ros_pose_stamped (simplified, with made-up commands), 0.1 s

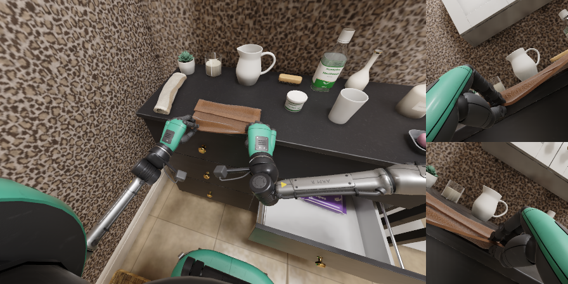R 522 40 869, 72 22 -65, 66 5 75, 0, tips 14 42 124, 24 54 127, 2 52 126, -12 44 120, -28 49 110. L 509 231 857, 82 -22 -53, -53 4 -85, 0, tips 15 -38 124, 20 -51 126, 5 -54 126, -13 -47 122, -28 -48 109. Base. Head 18 42. Camera 144 26 1265, 60 23 -77, 31 -95 -5
right_pose: {position: {x: 0.5218, y: 0.0404, z: 0.8687}, orientation: {x: 0.592, y: 0.690, z: 0.350, w: 0.225}}
right_gripper: {position: 0.0000}
right_thumb: {thumb_x: 0.0144, thumb_y: 0.0423, thumb_z: 0.1239}
right_index: {index_x: 0.0237, index_y: 0.0540, index_z: 0.1267}
right_middle: {middle_x: 0.0025, middle_y: 0.0519, middle_z: 0.1257}
right_ring: {ring_x: -0.0119, ring_y: 0.0436, ring_z: 0.1199}
right_little: {little_x: -0.0277, little_y: 0.0486, little_z: 0.1096}
left_pose: {position: {x: 0.5090, y: 0.2308, z: 0.8569}, orientation: {x: -0.566, y: 0.666, z: -0.400, w: 0.278}}
left_gripper: {position: 0.0000}
left_thumb: {thumb_x: 0.0149, thumb_y: -0.0379, thumb_z: 0.1245}
left_index: {index_x: 0.0200, index_y: -0.0510, index_z: 0.1258}
left_middle: {middle_x: 0.0046, middle_y: -0.0541, middle_z: 0.1256}
left_ring: {ring_x: -0.0128, ring_y: -0.0474, ring_z: 0.1216}
left_little: {little_x: -0.0279, little_y: -0.0485, little_z: 0.1092}
base: {forward: 0.0000, left: 0.0000, turn_left: 0.000}
head: {pan: 0.315, tilt: 0.732}

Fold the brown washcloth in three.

right_pose: {position: {x: 0.5268, y: 0.0402, z: 0.8778}, orientation: {x: 0.602, y: 0.694, z: 0.339, w: 0.204}}
right_thumb: {thumb_x: 0.0185, thumb_y: 0.0721, thumb_z: 0.1086}
right_index: {index_x: 0.0198, index_y: 0.0342, index_z: 0.1177}
right_middle: {middle_x: 0.0044, middle_y: 0.0421, middle_z: 0.1209}
right_ring: {ring_x: -0.0113, ring_y: 0.0439, ring_z: 0.1202}
left_pose: {position: {x: 0.5123, y: 0.2320, z: 0.8676}, orientation: {x: -0.580, y: 0.674, z: -0.381, w: 0.252}}
left_thumb: {thumb_x: 0.0194, thumb_y: -0.0700, thumb_z: 0.1086}
left_index: {index_x: 0.0190, index_y: -0.0323, index_z: 0.1171}
left_middle: {middle_x: 0.0045, middle_y: -0.0449, middle_z: 0.1208}
left_ring: {ring_x: -0.0128, ring_y: -0.0472, ring_z: 0.1215}
base: {forward: 0.0000, left: 0.0002, turn_left: 0.000}
